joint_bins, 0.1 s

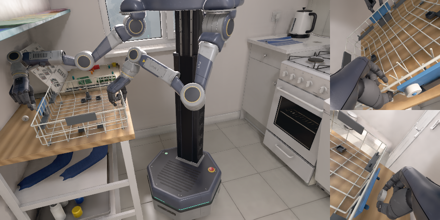R joints 44 66 9 28 39 -100 -88, 550 -485 914, 5 19 -98, 67 73 17, 12, tips 15 28 124, 15 65 125, 6 45 63, -10 43 56, -22 42 51. L joints -9 43 -71 102 15 -88 48, 330 -162 897, 0 0 -100, -76 65 0, 10, tips 15 -29 124, 15 -64 125, 6 -43 75, -10 -40 66, -21 -39 59. Torso joints 582. Base. Camera 924 474 1328, -73 -47 -50, -51 86 -6

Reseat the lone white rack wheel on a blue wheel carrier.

132 129 128 126 128 126 125 0 128 128 128 128 128 128 128 128 128 128 128 128 128 128 128 128 128 128 128 128 128 128 27 128 128 128 128 128 128 128 128 128 128 128 128 128 128 128 128 128 128 128
